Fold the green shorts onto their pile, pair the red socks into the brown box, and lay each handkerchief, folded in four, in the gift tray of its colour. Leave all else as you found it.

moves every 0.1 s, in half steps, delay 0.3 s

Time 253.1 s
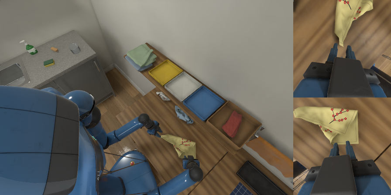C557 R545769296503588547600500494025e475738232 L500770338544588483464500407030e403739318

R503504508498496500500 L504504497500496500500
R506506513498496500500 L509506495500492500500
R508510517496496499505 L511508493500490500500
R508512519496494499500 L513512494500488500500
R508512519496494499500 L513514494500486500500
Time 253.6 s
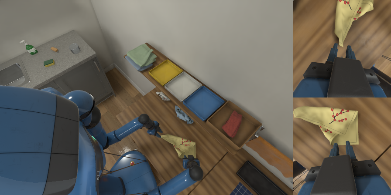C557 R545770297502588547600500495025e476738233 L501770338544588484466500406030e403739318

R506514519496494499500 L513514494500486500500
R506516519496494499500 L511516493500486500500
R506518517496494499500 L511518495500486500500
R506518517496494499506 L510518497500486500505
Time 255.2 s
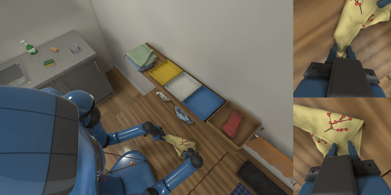C557 R549783308498591541600499506036e484735240 L508783335547588494488500401032e403739320

hold
R502498500500500500500
R500500500500500500504 L500502500500500502505
R500500500500500500514
hold
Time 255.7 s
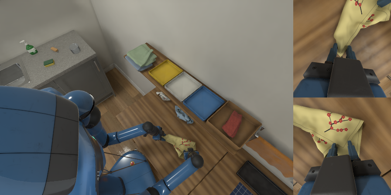C557 R549782308497591540600500506030e484735241 L508783335547588495488501401032e403739320

hold
hold
R500500500500500500494 L498502500500500500495
hold
L500502498498500500495
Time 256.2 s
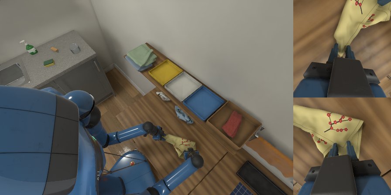C557 R549782308498591541600500506030e484735241 L508783336547588495488501401027e403739320

hold
L500504500500500500497
hold
R500500500500500500494 L498502500500500502497
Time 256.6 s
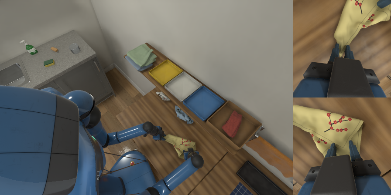C557 R549782308498591541600500506035e484735241 L508782335547588495488501401022e403739320

hold
hold
hold
R500498500500500500494 L500504500500500500495
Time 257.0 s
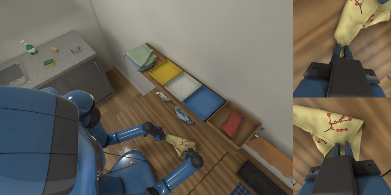C557 R549782308498591541600500506018e484735241 L508782335547588495488501401016e403739320

hold
R500500500 L498502498498500500497
hold
R500500500500500500496 L500504500500500502497
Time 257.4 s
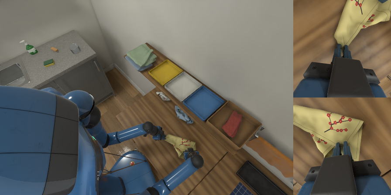C557 R549782308498591541600500506012e484735241 L508783336547588495488501401011e403739320

hold
L498504500500500500505
hold
R500500500500500500495 L500504500500500500495
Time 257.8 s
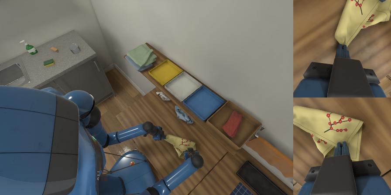C557 R549782308498591541600500506006e484735241 L508782335547588495488500401002e403739320

hold
hold
hold
hold
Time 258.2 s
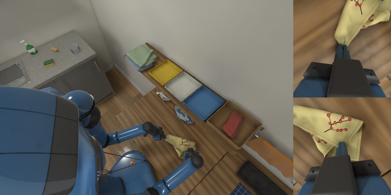C557 R549782308498591541600500506000e484735240 L508782335547588495488501401005e403739320

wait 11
R502500500500500500514
R502498502500500500516
hold
R500498502500500500524
R500498502
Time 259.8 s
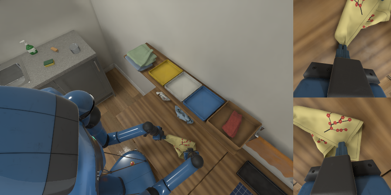C557 R549782308498591541600500506000e484735241 L508782335547588495488501401002e403739320

hold
R500498500
hold
hold
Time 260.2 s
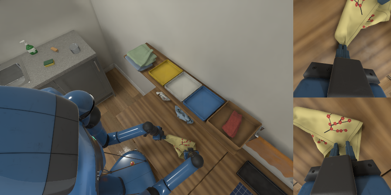C557 R549782309498591541600500506024e484735241 L508782335547588495488501401002e403739320

hold
R500502500
R500506502
R500508502
R500506502
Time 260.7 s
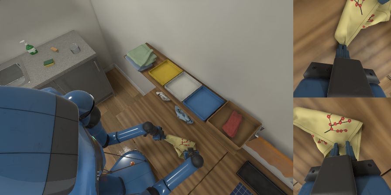C557 R549781309498591541600500506024e484735241 L508782335547588495488501401002e403739320

hold
R500504500
hold
R500502500
R500502500500500500495
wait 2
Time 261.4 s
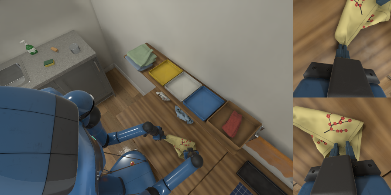C557 R549783309498591541600500506024e484735241 L508782335547588495488501401002e403739320

hold
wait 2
R500502500500500500495
hold
hold
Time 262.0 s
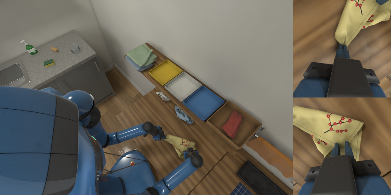C557 R549783309498591541600500506019e484735241 L508782335547588495488501401002e403739320

R500504500
R500502500500500500495
hold
hold
hold
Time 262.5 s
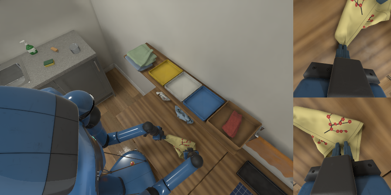C557 R549783309498591541600499506010e484735241 L508782335547588495488501401002e403739320

R500504500498500502497
hold
R500502500500500500503
hold
R502502500500500500495
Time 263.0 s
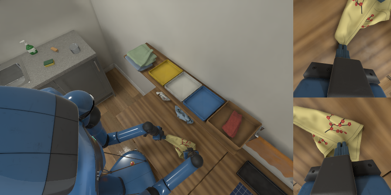C557 R548783309498592540600500506004e484735241 L508782335547588495488501401002e403739320

hold
hold
hold
hold
hold
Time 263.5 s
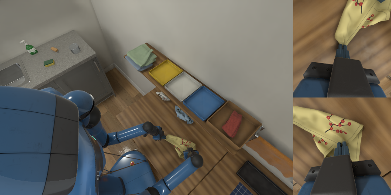C557 R549783309498591540600500506005e484735241 L508782335547588495488501401002e403739320

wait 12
R500492498502500500500 L498494500
R500482498504500501500 L500484500
R501468496506502499500 L502468500498498500500
R499454496510502499500 L502456500498496498500
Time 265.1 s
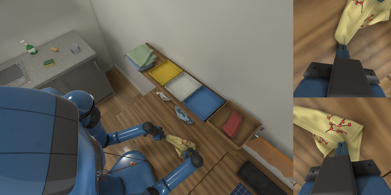C557 R548782309497591541600500506002e484735241 L508782335547588495488501401002e403739320

R499444496512500502500 L502448500499496496500
R499440496512500502500 L504444501
R501440496510504499500 L508442503499498496500
R501442496508506501500 L509442505499496494500
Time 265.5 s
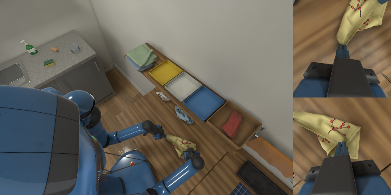C557 R548774308498589546600500505002e483736239 L509775335548587495490500401002e404739320

R501444494506506501500 L509442505501496494500
R501444494506506501500 L509442505501498494500
R501442494506506501500 L512442504499498494500
R501442494506506501500 L514442504499498494500
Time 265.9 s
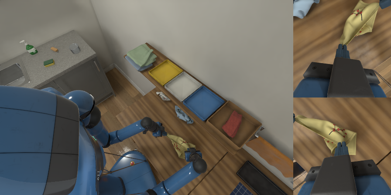C557 R548761307499585552600500502002e483736238 L510762336552585495492499400002e406739321

R503442496508506499500 L514442504501498494500
R505442495508506499500 L514444504501498494500
R507442493508506501500 L518444504499500492500
R509444493508508501500 L519442507499500492500
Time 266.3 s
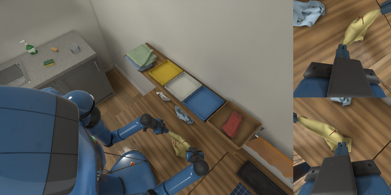C557 R548749306502583556600500497002e484736238 L513749337556583496494499400002e412740322

R507446493506508499500 L519444507499500492500
R505444495506508499500 L517444506499500492500
R504444499508506499500 L515444508499500492500
R504444501510506499500 L513442508499500492500
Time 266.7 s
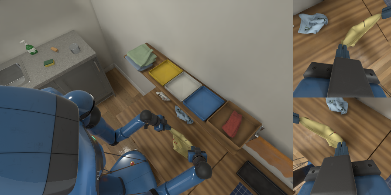C557 R550736304505579561600500491002e488735239 L517736338561579496494500400002e420740324

R502446500510506499500 L511446506499500492500
R502450500508504499500 L509450505501500492500
R502462500506502499500 L507462505501500492500
R502476500504502499500 L505474505
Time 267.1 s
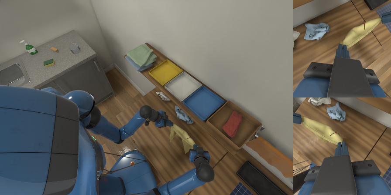C557 R551724304509575566599500486002e491733240 L520724340565576495494499400002e429739327

R500488502
L500496500
hold
hold
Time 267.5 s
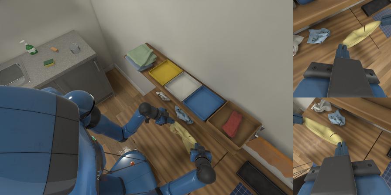C557 R551716304511572568599500484002e494732241 L521717341569573496494500400002e435738329

hold
hold
hold
hold
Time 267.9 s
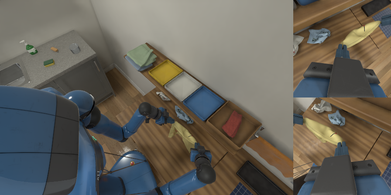C557 R551716304511572568599500484002e495732241 L521717341569573496494500400002e435738329

hold
hold
hold
hold
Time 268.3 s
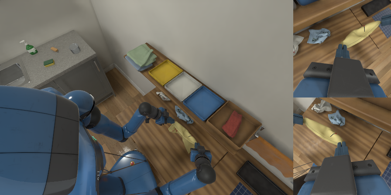C557 R551716304511572568599500484002e495732241 L521717341569573496494500400002e435738329

hold
hold
hold
hold
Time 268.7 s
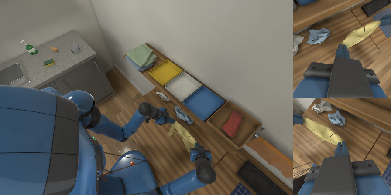C557 R551716304511572568599500484002e495732241 L521717341569573496494500400002e435738329

hold
hold
hold
hold
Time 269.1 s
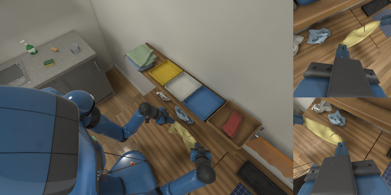C557 R551716304511572568599500484002e495732241 L521717341569573496494500400002e435738329

hold
hold
hold
hold
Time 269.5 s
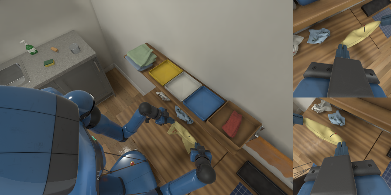C557 R551716304511572568599500484002e495732241 L521717341569573496494500400002e435738329

hold
hold
hold
hold
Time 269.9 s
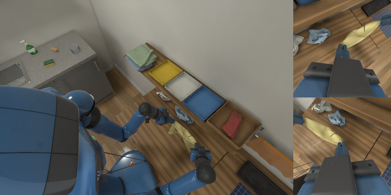C557 R551716304511572568599500484002e495732241 L521717341569573496494500400002e435738329

hold
hold
hold
hold
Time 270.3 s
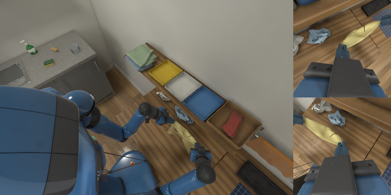C557 R551716304511572568599500484002e495732241 L521717341569573496494500400002e435738329

hold
hold
hold
hold
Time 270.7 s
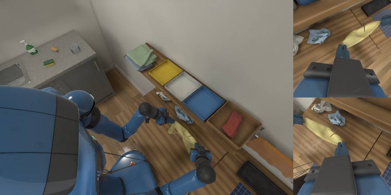C557 R551716304511572568599500484002e495732241 L521717341569573496494500400002e435738329

hold
hold
hold
hold
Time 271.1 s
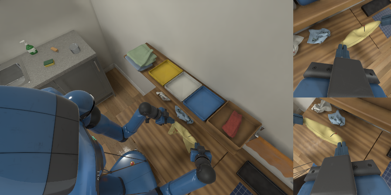C557 R551716304511572568599500484002e495732241 L521717341569573496494500400002e435738329

hold
hold
hold
hold
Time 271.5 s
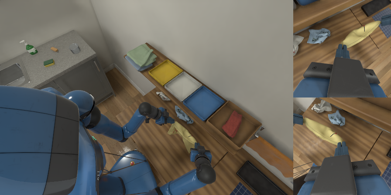C557 R551716304511572568599500484002e495732241 L521717341569573496494500400002e435738329

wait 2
R501500504 L499500506
R500502512 L498502514
R499506522 L497504524500502500500
R500510528498498502500 L496508534
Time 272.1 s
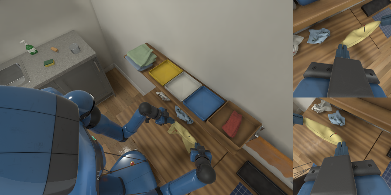C557 R551716304511572568599500484002e495732241 L521717341569573496494500400002e435738329

R500514532 L497512538500504502500
R502518534498498500500 L499518538500504502500
R502522534498496500500 L499522538500504502500
R502526533 L498526534502504502500
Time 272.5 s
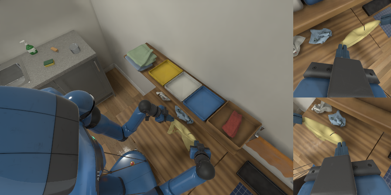C557 R551718308510573568599500485002e495731243 L521718346569573495493500400002e435738330

R500530528496498499500 L500530530502504502500
R501534522 L501534526501502504500
R502538516496500501500 L499538522501500504500
R501540510494500501500 L498540514501500504500
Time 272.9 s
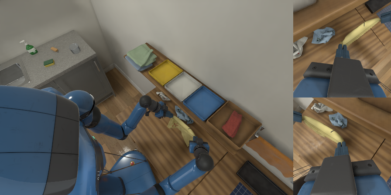C557 R552723316508574567599500487002e494731245 L521723354567574492489500401002e433738332

R497538494 L496538497501500504500
R493534479496502499500 L492534481501500504500
R490528466 L490526468
R489522462498500500500 L489520462500498502500
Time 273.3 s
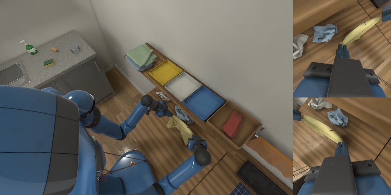C557 R552731320507576564599501488002e493731246 L521731359565576492488500401002e431738332

R487520460 L487520462499500504500
R487520462496500501500 L487522464
R486524466 L486524466500500502500
R486528466 L484526470
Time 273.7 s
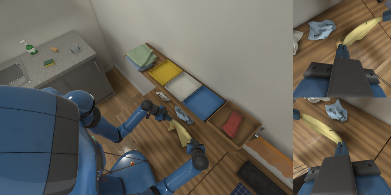C557 R550738314508577563599500488002e487734242 L519737353563577492488500401002e425739328

R486528468498500500500 L484528472500498502500
R486530470496500499500 L484530472501498504500
R486532472496502499500 L484532472
R485532474 L481532473500498502500
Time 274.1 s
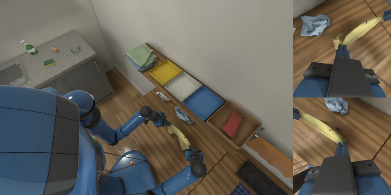C557 R547743306507578562599501488002e482737237 L516743345562578492488500401002e417740324

R485530474498502500500 L481532475500498502500
R484532472496500501500 L481532475
R484532472 L481532475500498502500
R483532474498502500500 L481532475499498504500
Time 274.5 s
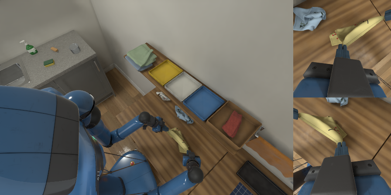C557 R544750300508580560599500487002e475738232 L512750339560580494490500401002e409740321

R481532475496502499500 L481532475
R481530475 L479532477502498502500
R481528473 L479532477502498502500
R481530473498502500500 L479530475500498502500
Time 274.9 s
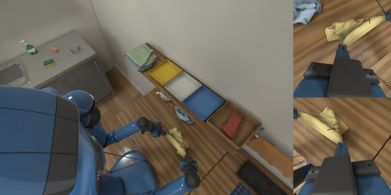C557 R540757294507581559599501486002e468739229 L508757333559581494491499400002e401739320

R481530473496502499500 L477528477500498502500
R479530473 L477530477499498504500
R477530473 L477530477
R477530475498502500500 L477530475502498502500
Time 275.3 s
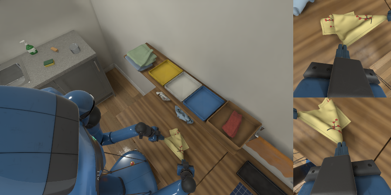C557 R536764289508582557599501486002e461740225 L504764328558582495492500400002e394737320

R477528475496502501500 L475530475502498502500
R479528475 L475528477500498502500
R477528475 L473528478500498502500
R475528477498502500500 L473528478
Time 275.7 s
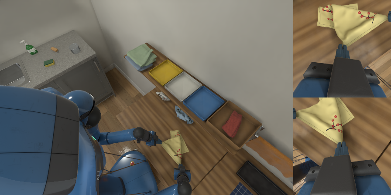C557 R531771283508582556599500485002e453740222 L499771322556583496494500400002e387735323

R477524477 L472526480500498502500
R477520479 L474522482
R482516484498500500500 L479516487
R489510489 L487510490
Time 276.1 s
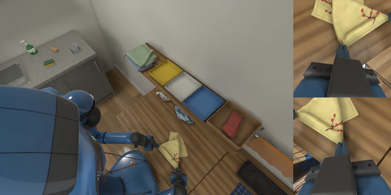C557 R526777278508583555599501484002e446739220 L494777317556583497495500400002e382733327

hold
L496502499
R502500500
hold
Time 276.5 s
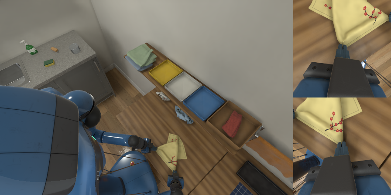C557 R521781274508584554599501484002e441738219 L490781314555583497495499400002e379732331

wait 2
R508490503500502498500 L505492507
R513480510500504498500 L513482512502496502500
R522468517498508500500 L522468519502492502500
R529458524498510500500 L529456524500490502500
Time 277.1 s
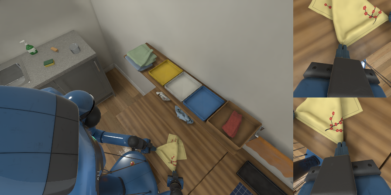C557 R521781274508584554599501484002e441738219 L489781313555583497495499400002e378731331

R535448529498512500500 L535450527500488502500
R536444531498514500500 L537448529502488500500
R536442531500514498500 L534446531502486500500
R537442529502514498500 L534444533502486500500
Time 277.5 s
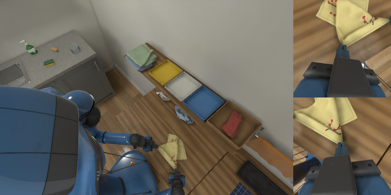C557 R525775278511584553598500479002e445738219 L494774317555584499500499400002e383734328

R539440527504514499500 L534444533502486498500
R537442527504516499500 L534444531503484496500
R537442527503516496500 L535444529501484496500
R539442527503516496500 L534442531501484496500
